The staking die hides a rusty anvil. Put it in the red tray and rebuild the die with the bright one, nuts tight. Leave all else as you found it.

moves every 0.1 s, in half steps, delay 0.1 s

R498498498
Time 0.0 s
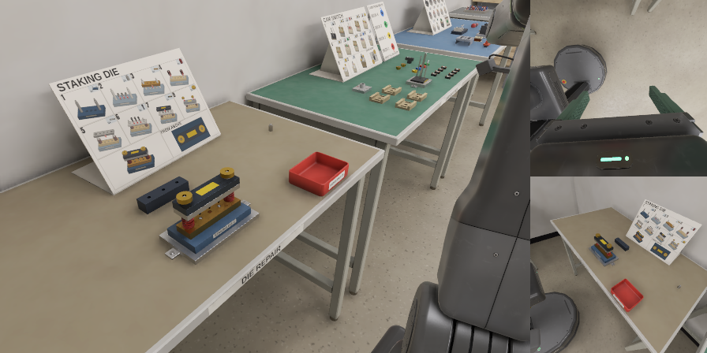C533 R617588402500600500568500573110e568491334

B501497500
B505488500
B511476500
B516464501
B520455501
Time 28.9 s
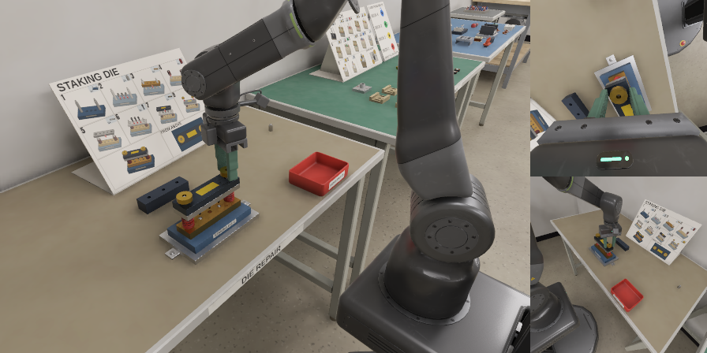C533 R480609418501600499545499411039e541494379

hold
hold
R502500498500500500461
hold
R502498500
hold
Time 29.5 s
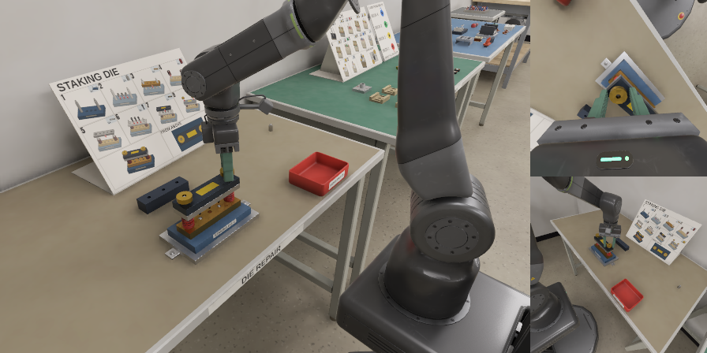C533 R480609418501600500521500402039e542494379

hold
hold
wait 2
R502498500500456502500
R502498500500412502500
R502498500500400500500
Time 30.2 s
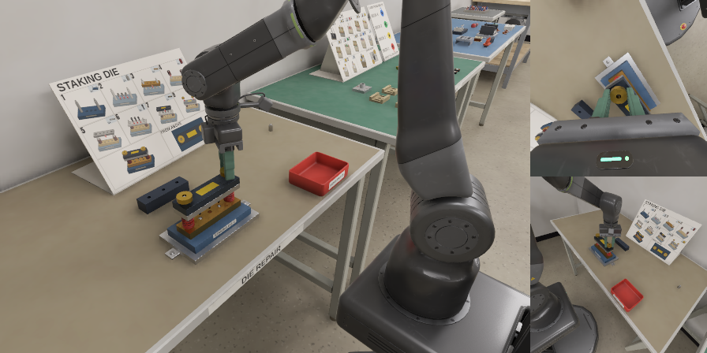C533 R480609418500600500543500410029e542494379

R502498498500398500500
R502498498498398500500
R502498498498398500500
R502498498500398500500
R502498498500398500500
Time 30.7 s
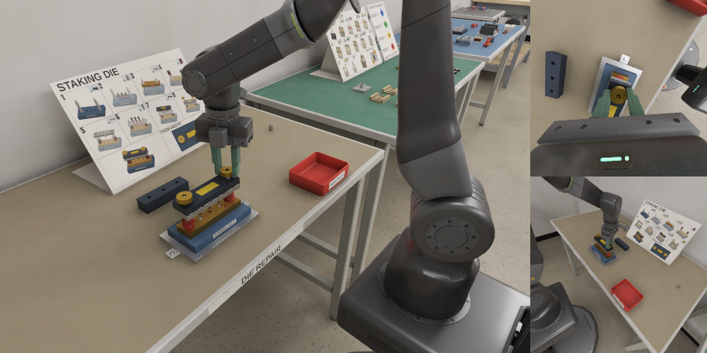C533 R479609418500600500599500485029e542494379

R502498498498398500500
R502498498498398500500
R502498498500398500500
R502498498500398500500
R502498498498398500500
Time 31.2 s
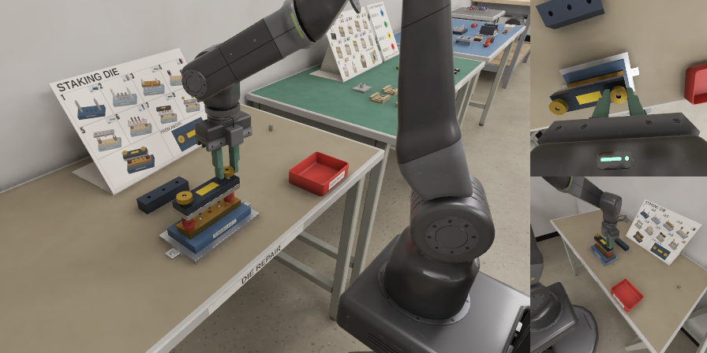C533 R479609418500600500567500574029e542494379

R504498498498398500500
R504498498500398500500
R504498500500398500500
R504498500498398500500
R504498500500398500500
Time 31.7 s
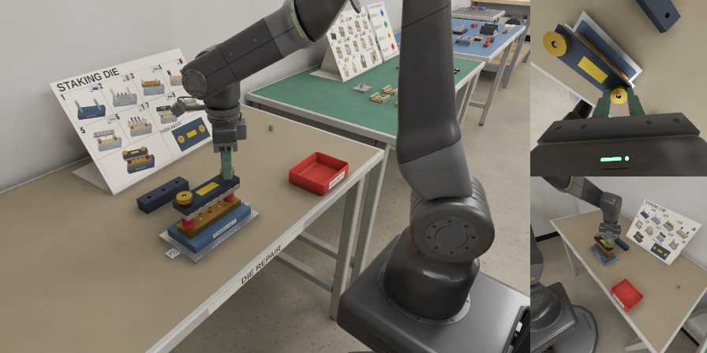C533 R479609418500600500476500597029e542494379

R504498500500398500500
R504498500500398498500
R502498500500398498500
R502498500500398500500
R502498500500398500500
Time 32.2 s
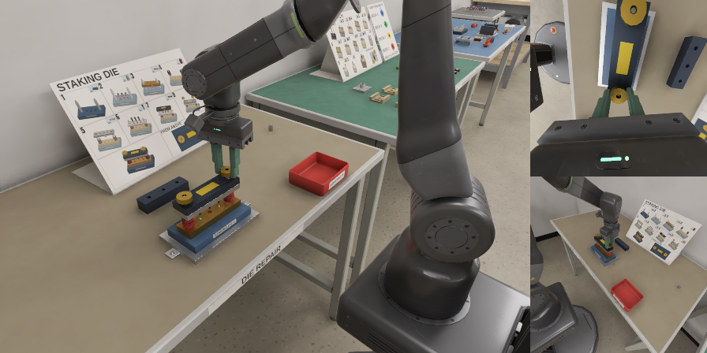C533 R479609418500600500406500534029e542494379

R502498500500398500500
R502498500500398500500
R502498500500398500500
R502498500500398500500
R502498500500404500510
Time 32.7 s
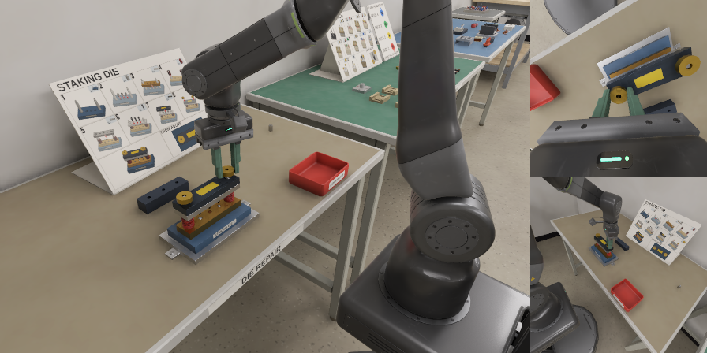C533 R480609418500600500419500441029e542494379

R502498500500440500500
hold
hold
hold
R502500500
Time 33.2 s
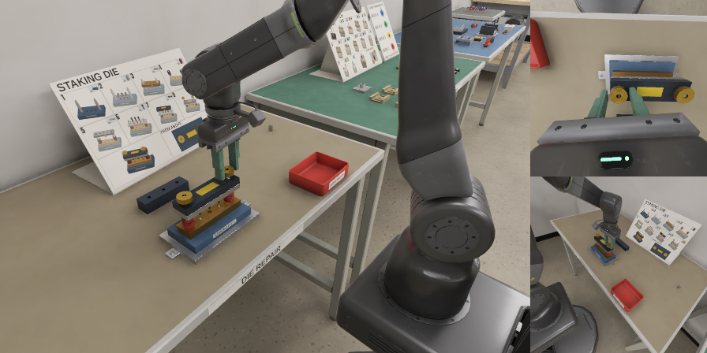C533 R480608418500600500446500416039e542494379

R502500500500508500500
R502500500500544500500
R502498498500582500500
R502498498500598500500
R502500500500602500500
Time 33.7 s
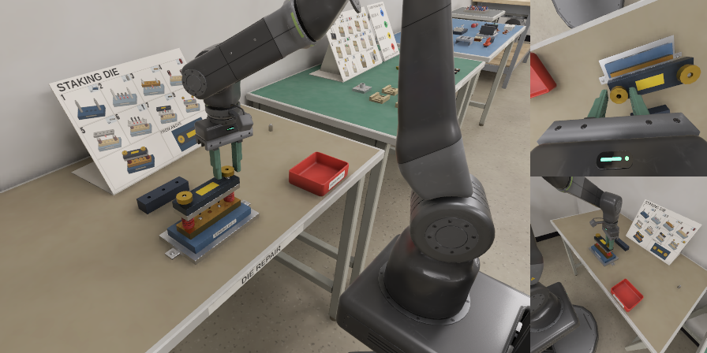C533 R480608418500600500416500446039e542494379

R502500500500602500500
R500498500500602500500
R502498498500602500500
R502500498500602500500
R502500500500602500500
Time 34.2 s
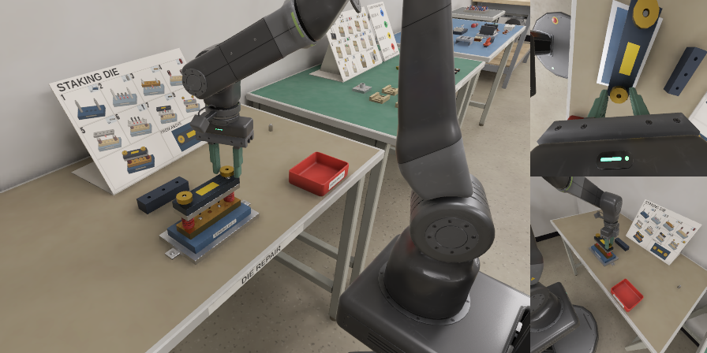C533 R480609418500600500409500540039e542494379

R502498500500602498500
R502498500500602498500
R500500500500602500500
R502500500500602500500
R502498500500602500500
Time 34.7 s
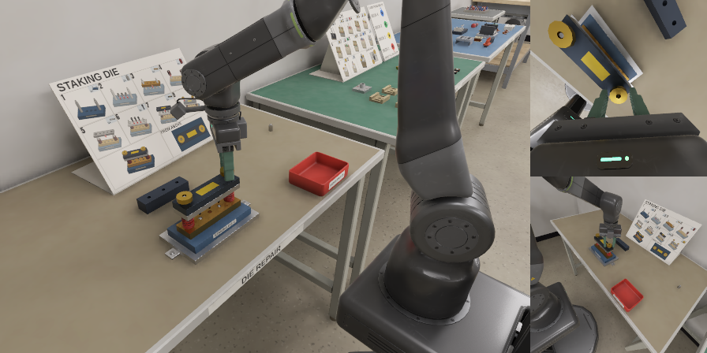C533 R479609418500600500483500599039e542494379

R502498498502602500500
R502498498502602500500
R502498500500602500500
R502500500500602500500
R502500500500602500500
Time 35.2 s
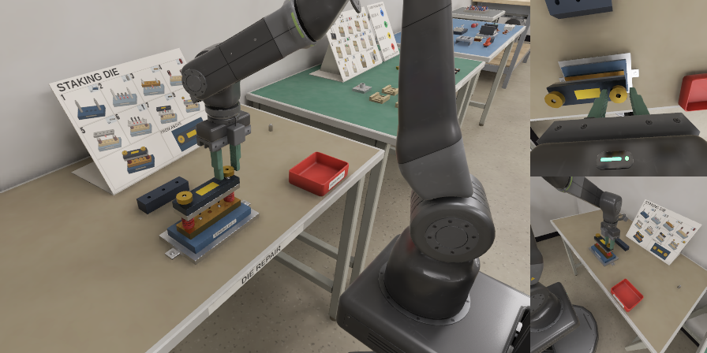C533 R480608418500600500572500569039e542494379

R500498500500602500500
R502498500500602500500
R502500498500600500500
R502500498500602500500
R502498500500602500500
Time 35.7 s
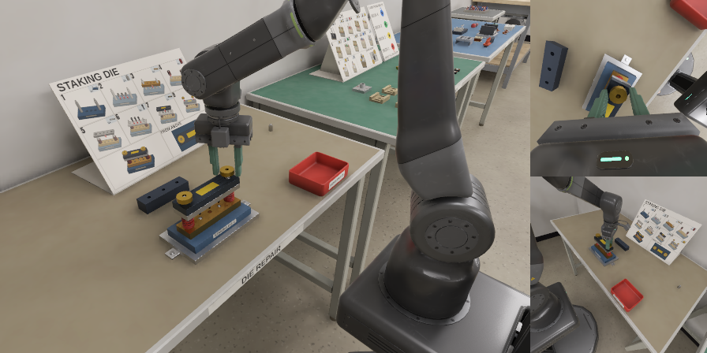C533 R480609418501600500598499479039e542494379

R502498500502602500500
R500498500502602500500
R500500498500602500500
R502500500500594500500
R502498500500558500500
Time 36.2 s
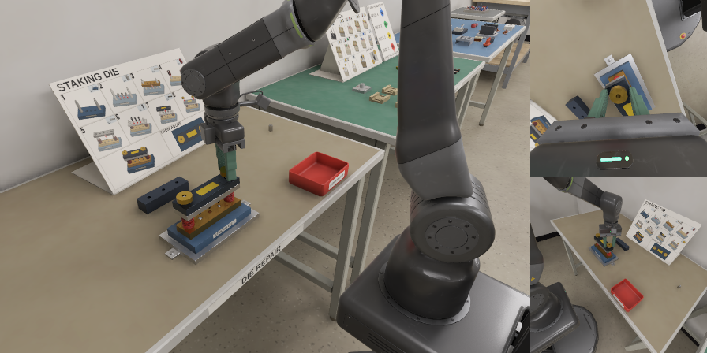C533 R479609418501600499537499407039e542494379

hold
hold
R502500500502500500461
hold
hold
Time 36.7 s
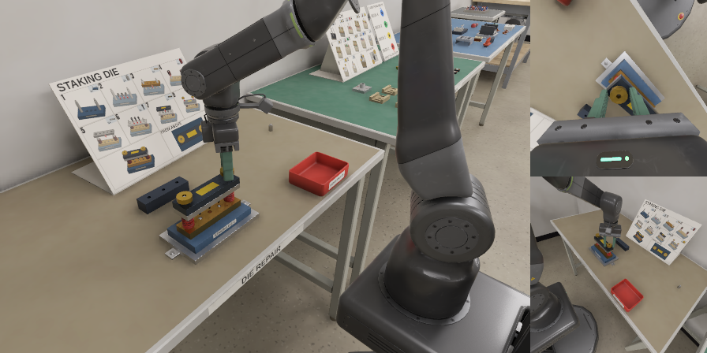C533 R480609418501600500521500402039e542494379

hold
hold
hold
R502498500500456502500
R502498500498414502500
R502498500498400500500
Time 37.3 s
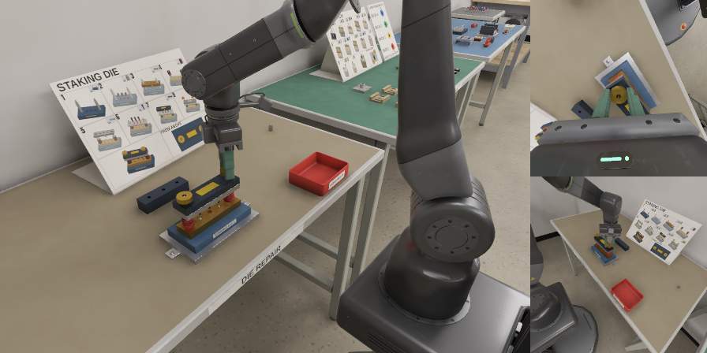C533 R480609418500600500543500410029e542494379

R502498500500398500500
R502498500500398500500
R502498500498398500500
R502498500498398500500
R502498500500398500500
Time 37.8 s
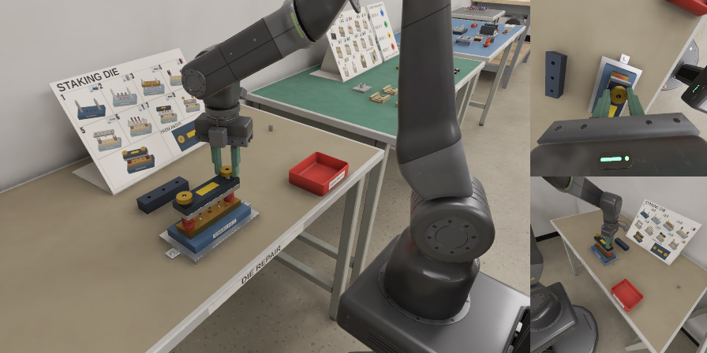C533 R479609418500600500599500485029e542494379

R502498500500398500500
R502498500498398500500
R502498500500398500500
R502498500500398500500
R502498500498400500500
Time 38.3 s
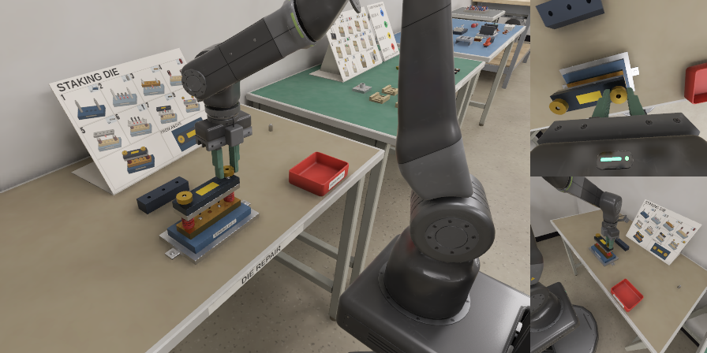C533 R479609418500600500568500574029e542494379

R502498500500400500500
R502498500500398500500
R502498500498398500500
R502498500500398500500
R502498500500398500500
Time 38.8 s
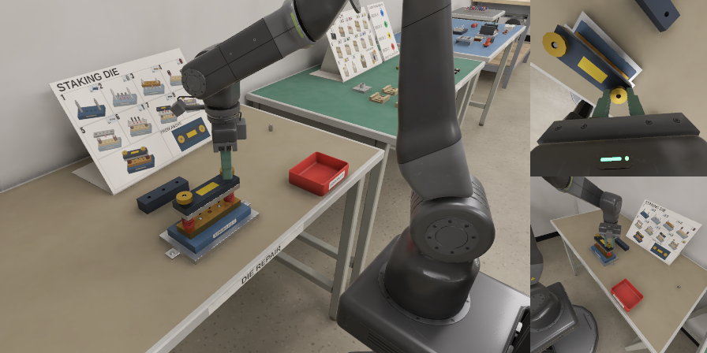C533 R479609418500600500477500597029e542494379

R502498500498398500500
R502498500498398500500
R502496500500398500500
R502494500500398500500
R502494500500398500500
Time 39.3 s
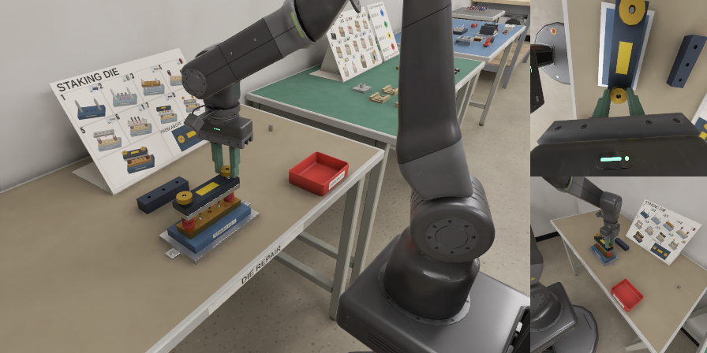C533 R479608418500600500407500535029e542494379

R502492500500406500500
R502496498500442500500
R502498498500480500500
hold
R502498500
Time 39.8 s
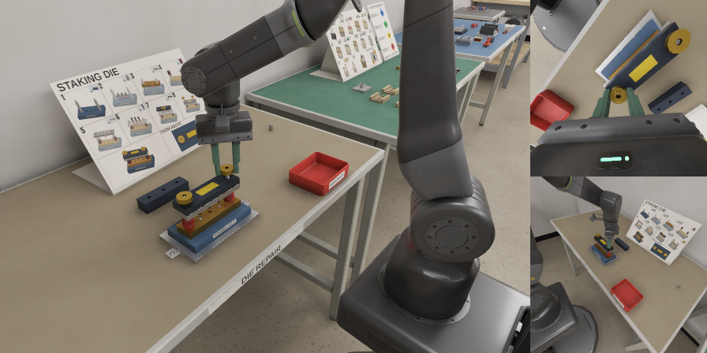C533 R480608418500600500402500481029e542493379

R502496500
R502486500
R502474500500502500500
R502464500500516500500
R504460502500530500500
R509466511500536500500
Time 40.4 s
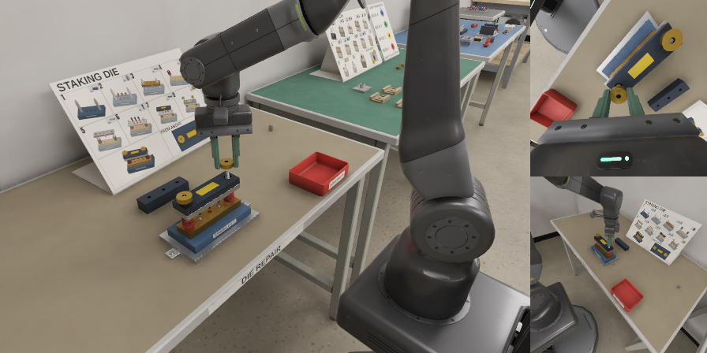C533 R479603418500600500401500486029e545492378

R512476521500538500500
R514494525500538500500
R516512528500538500500
R516524526500538500500
R516528526500536500500
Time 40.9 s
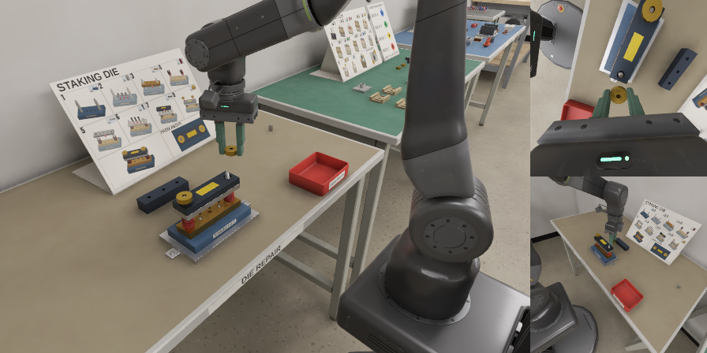C533 R482599424500600500402500522029e547492379

R514530523500536500500
R514530523500538500500
R514528523502538500500
R516528524502538500500
R514528521500538500500
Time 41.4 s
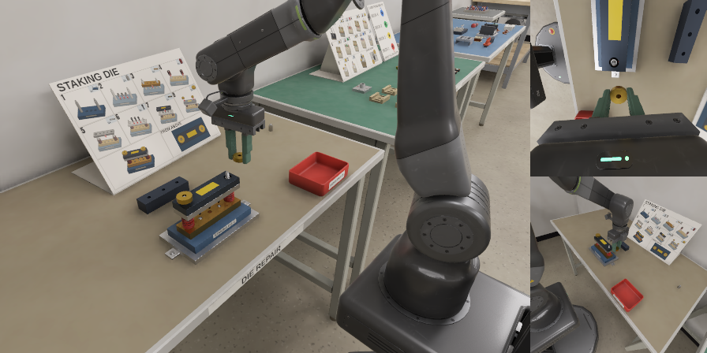C533 R486607431500600500417500555029e544494384

R514528523500538500500
R514530523500538500500
R514530523500536500500
R514528521500536500500
R514528521502538500500
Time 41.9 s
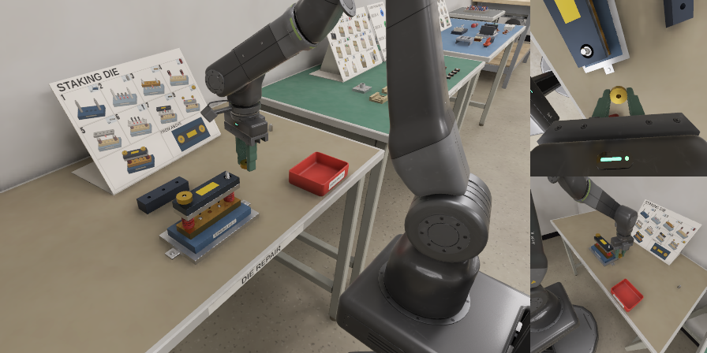C533 R490616437500600499442501582029e539496389

R514528523502538500500
R514530523500538500500
R514530521500538500500
R512530519500538500500
R510532517500538500500
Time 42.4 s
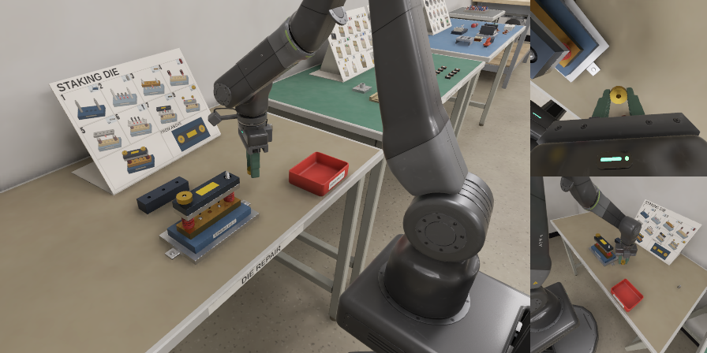C533 R493625444500600500476500597029e535499395

R510534517500538500500
R509534513502536500500
R507532507502532500500
R504526502500520500500
R502518500500506500521
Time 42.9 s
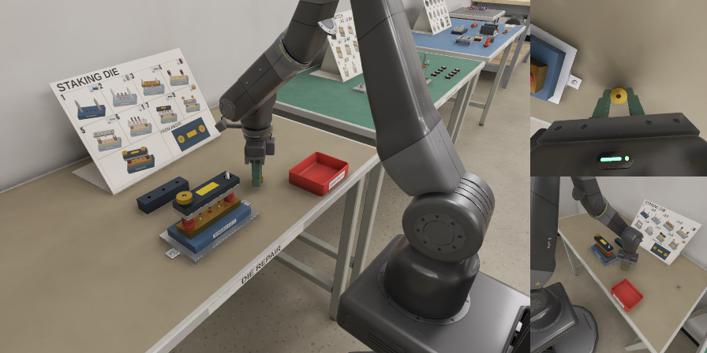C533 R495634448500600500510500599029e530504401

R502508500
hold
hold
hold
hold
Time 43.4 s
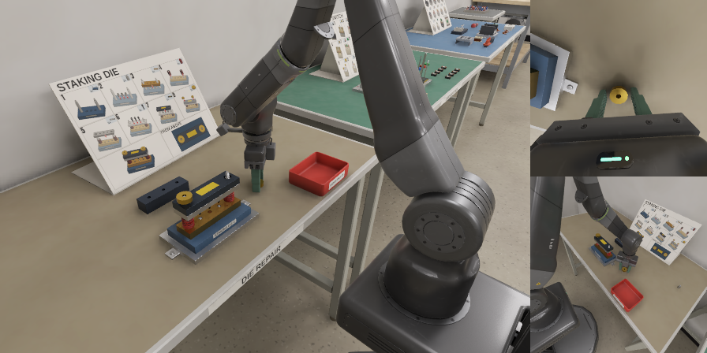C533 R495637448500600500513500599050e529505403

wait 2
R502484498
R502466498500502500500
R500438498500512500500
R500416498500524500496
R500402496500528500500
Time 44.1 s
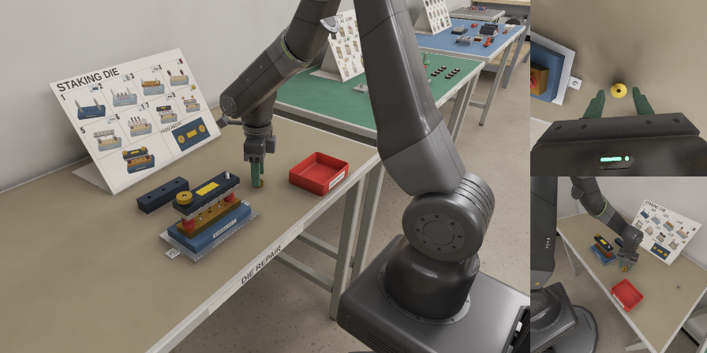C533 R495630448500600500517500599050e533502399

R495400491500528500500
R481410470500528500500
R467426447500528500500
R454450430500528500500
R449472417498528500500
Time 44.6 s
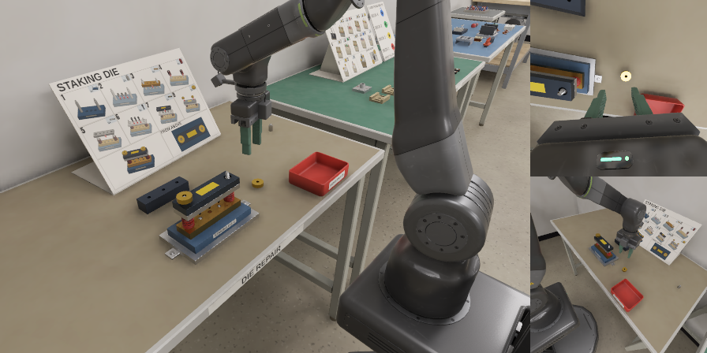C533 R491605442500600501543500590046e545494387

R446482413498528500500
R446484413500528500500
R444484413500528500500
R444484413498528500500
R446484413498530502500
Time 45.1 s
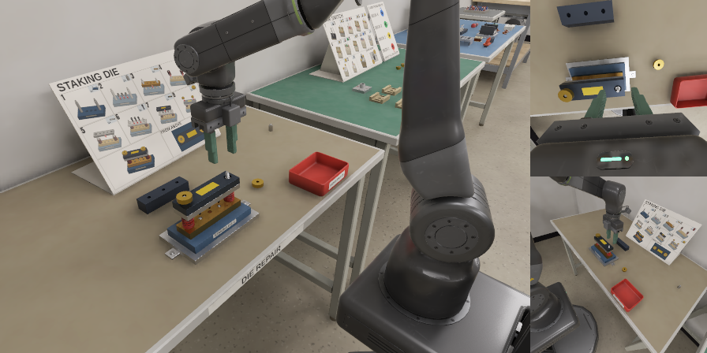C533 R476599418501600501566499575046e544493378

R446490415500530502500
R453512423500528500500
R461538438498526500500
R477552464498522502500
R493554487498516502500
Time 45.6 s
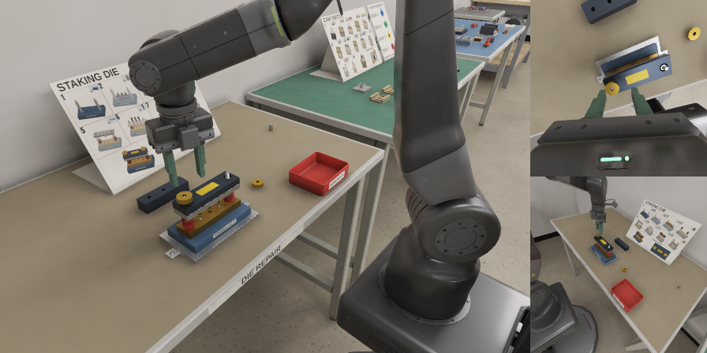C533 R462601396501600500584499554046e537495372

R502540498500510502500
R502524500
hold
R502500500
R504498500500500500460
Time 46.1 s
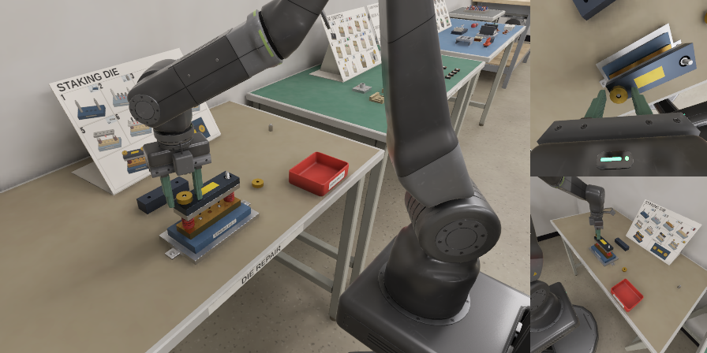C533 R460610395500600500588500547046e532497371

R502500500500500500460
R502500500500500500460
R502498500500500500467
hold
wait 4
R502498500498456500500
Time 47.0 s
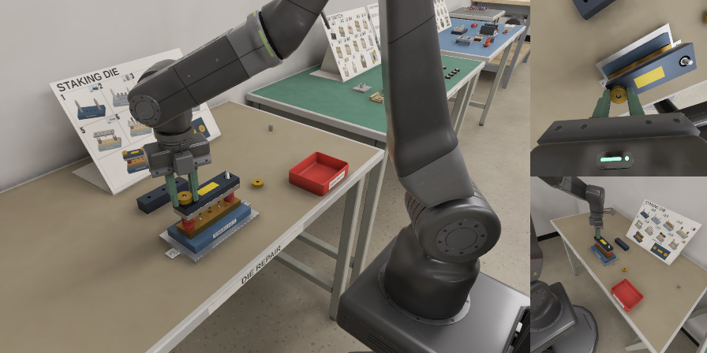C533 R461610395500600500588500547029e532497371

R502498500498414500500
R502498500500398500500
R502498500500398500500
R502498500500398500500
R502498500500398500500
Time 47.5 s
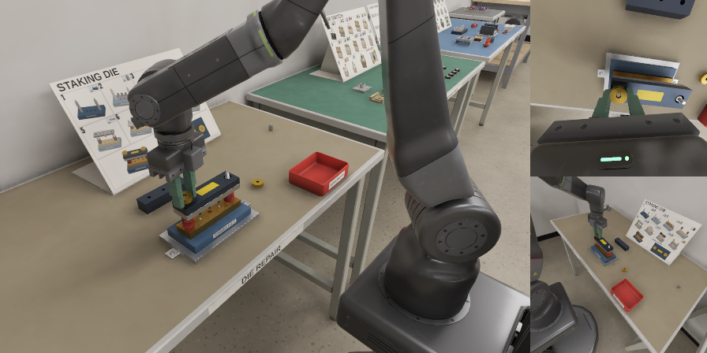C533 R461610395501600500536500593029e532497372

R502498500498400500500
R500498498498400500500
R500498498498398500500
R502498498498398500500
R502498498498400500500
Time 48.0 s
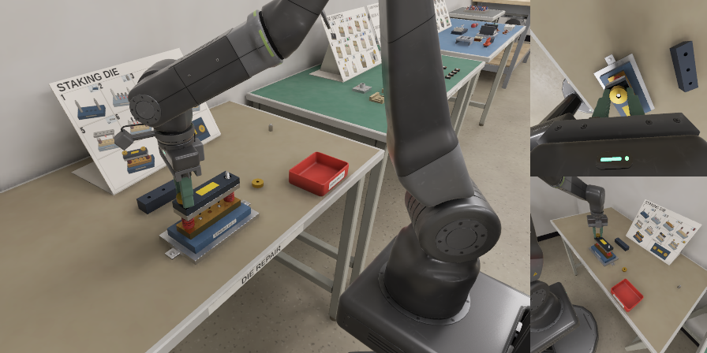C533 R461610395500600500443500582029e532497371

R502498498498400500500
R502498498498400500500
R502498496498400500500
R502498496498398500500
R502498496498398500500
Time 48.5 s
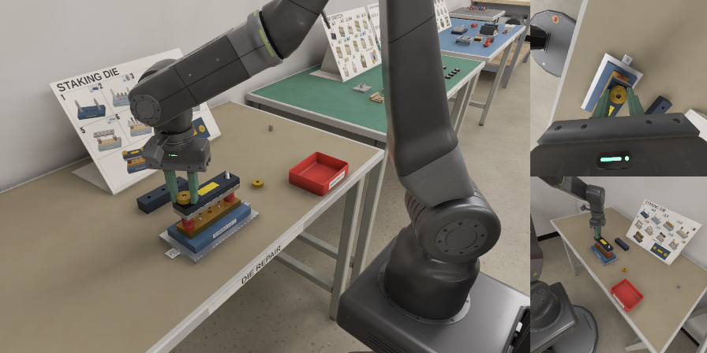C533 R460610395500600500400500500029e532497372

R504498496498400498500
R504498496498400498500
R504498496498398500500
R504498498500406500510
R504498498500442498500
